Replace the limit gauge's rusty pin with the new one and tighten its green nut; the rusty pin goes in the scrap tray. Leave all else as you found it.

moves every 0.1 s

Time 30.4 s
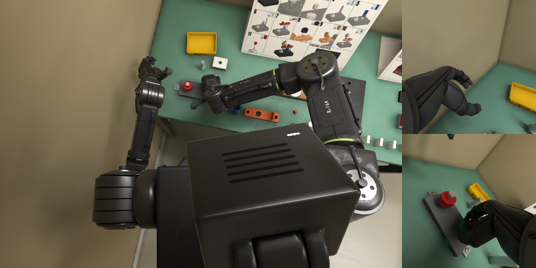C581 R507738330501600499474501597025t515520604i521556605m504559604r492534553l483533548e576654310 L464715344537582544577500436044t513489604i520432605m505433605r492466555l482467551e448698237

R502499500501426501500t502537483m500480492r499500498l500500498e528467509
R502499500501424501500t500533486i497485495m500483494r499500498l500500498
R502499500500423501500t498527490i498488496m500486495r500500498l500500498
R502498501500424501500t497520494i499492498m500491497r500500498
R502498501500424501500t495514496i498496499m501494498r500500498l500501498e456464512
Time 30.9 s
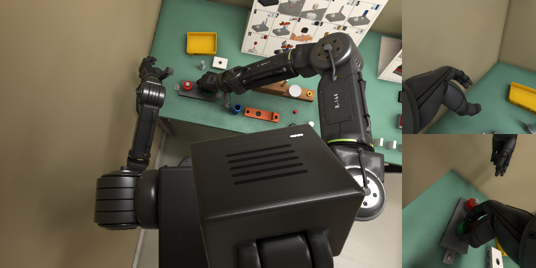C581 R507738329500600500404499529026t515518604i521556604m505559604r492534550l482533545e579640315 L464715344537582544577500436044t513489604i520432605m505433605r492466555l482467551e448698238

R502498502500424500500t495511498i499498500m501496499r500500498e457484506
R502498502500423499500t494509498i499500500m501497500r500501498e462505500
R503498502500423498500t495514497i499499500l500501499e467525495
R503500501501423497500t496522494i499495499m500495499e465538490
R503500501501423497500t497528492i499492498m499492497r500501499e459545483
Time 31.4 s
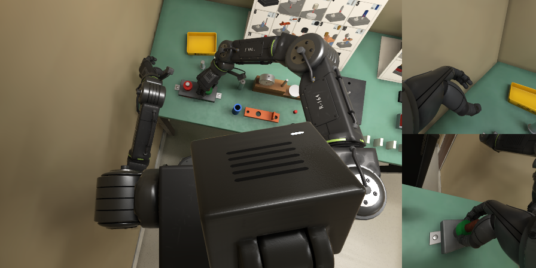C581 R507737330498600500427499432029t514516604i520558605m506558605r492535548l482535543e565641315 L464715344537582544577500436044t513489604i520432605m505433605r492466555l482467551e448698237

R503500501501433498500t497529491i499489497m499490496e456542481
R502499501500454498500
Rt497525492r499501499
Rt498523493i498489497
R500500500t498521494i498490498m500489497
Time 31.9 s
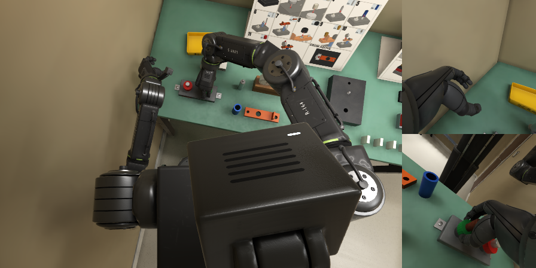C581 R508737330500600499469499405028t512519604i520558605m505560605r491536547l482535543e554651311 L464715344537582544577500436044t513489604i520432605m505433605r492466555l482467551e448698237

Rt498519495m500490497
Rt499517495i499491498
R500500500501501500500t499511498i499494499m500494499
R500500500501504500500t500502500i500499500m500499500
R500500500501513500500t500499500i500501500m500501500e517502502
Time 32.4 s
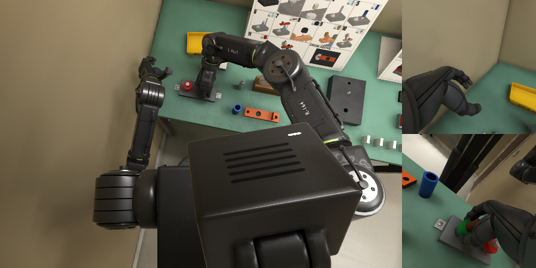C581 R508737330500600500467500406030t512517605i521559606m506561606r491536547l482535543e554651311 L464715344537582544577500436044t513489604i520432605m505433605r492466555l482467551e448698237

R500500500501531500500t500499500i500502500m500501500
R500500500500549500500t500498500i500502500m500501500
R500499499500561500500t500498500i500502500m500502500
R500498499500567501500t500497500i499503500m500504500e560488504
R500497498500569501500i499503499
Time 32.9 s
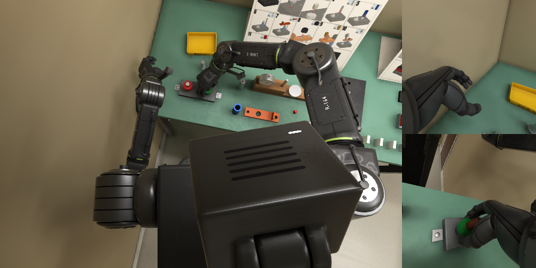C581 R508738330502600501415502447037t511515605i520564606m506565606r491536547l482535543e571649313 L464715344537582544577500436044t513489604i520432605m505433605r492466555l482467551e448698237

R499497498500565502500m500501500
R499497497500554503500t501499500i500501500m500499500r500499501l500500501
R499498497500543503500i500500501l500499503
R500498498500535502500t501500500r500498505
R500498499500531501500i500499500r500499504l501499505e476474507
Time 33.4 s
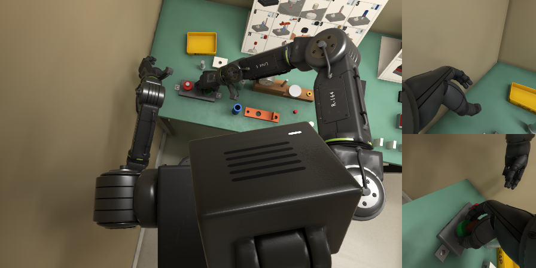C581 R507738330500600500401500511039t512513605i520565606m506565606r491534550l481534546e576637316 L464715344537582544577500436044t513489604i520432605m505433605r492466555l482467551e448698237

R500498500500537501500e481481504
R501499500500548500500r500500502l501499503e486492502
R502500501500558499500t500502500l500500501e500510498
R503501499500565498500t501503500r500500502l500500501e511530494
R503501498499567498500t501504500e519551487
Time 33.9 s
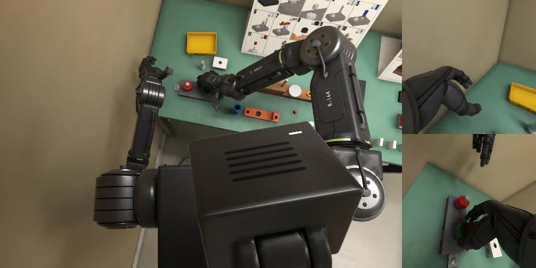C581 R506737331498600501431498572041t511511605i520564606m506565606r491534553l482533549e573636316 L464715344537582544577500436044t513489604i520432605m505433605r492466555l482467551e448698237

R504502497499568497500t502506500r500500502
R504501498499568498500
R503501499499569499500t502505499m499500499
R502500499500556499500e477533487
R501500498500536499500
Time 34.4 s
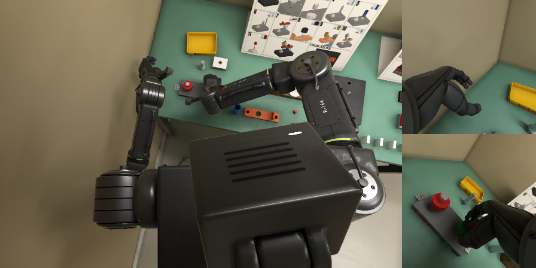C581 R507738330500600499510501600036t513515604i520564606m505565605r491534555l482533550e571654311 L464715344537582544577500436044t513489604i520432605m505433605r492466555l482467551e448698237

hold
hold
Rt500501500
hold
R500499500i500499499r500500501
R500499500501499501500t499499501i500495500m500496501
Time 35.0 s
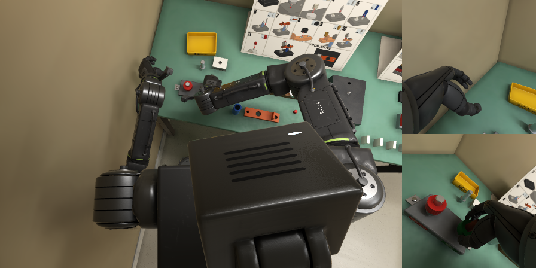C581 R507738330500600500519500598036t514516604i520564605m505565605r491534555l482533550e569656310 L464715344537582544577500436044t513489604i520432605m505433605r492466555l482467551e448698237

R500499500501498501500t499499500i500495500m500496500
R501499499501494501500m500495500
R501499499500488500500t500503500i500499500m500499500
R501500499500473500500t501515497i499495498m500494498r500500499l501500499
R501500498500454500500t503532490i498486496m500487495r500500497l501500498e534494501
